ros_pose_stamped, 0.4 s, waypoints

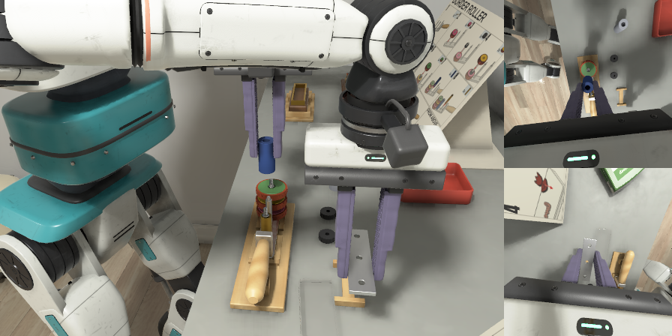R 575 -121 923, 0 0 -100, -93 -36 0, 27. L 388 7 972, -1 1 -100, 92 38 0, 23. Base. Camera 665 -502 1272, -44 74 -50, 87 49 -4
right_pose: {position: {x: 0.5752, y: -0.1213, z: 0.9230}, orientation: {x: 0.824, y: -0.567, z: 0.001, w: 0.000}}
right_gripper: {position: 0.0271}
left_pose: {position: {x: 0.3878, y: 0.0066, z: 0.9722}, orientation: {x: -0.555, y: -0.832, z: 0.000, w: 0.004}}
left_gripper: {position: 0.0232}
base: {forward: 0.0000, left: 0.0000, turn_left: 0.000}

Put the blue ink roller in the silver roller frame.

right_pose: {position: {x: 0.5751, y: -0.1209, z: 0.9234}, orientation: {x: 0.824, y: -0.566, z: 0.000, w: -0.001}}
right_gripper: {position: 0.0231}
left_pose: {position: {x: 0.3944, y: -0.0055, z: 0.9485}, orientation: {x: -0.562, y: -0.827, z: 0.002, w: 0.000}}
left_gripper: {position: 0.0207}
base: {forward: -0.0002, left: 0.0000, turn_left: 0.000}
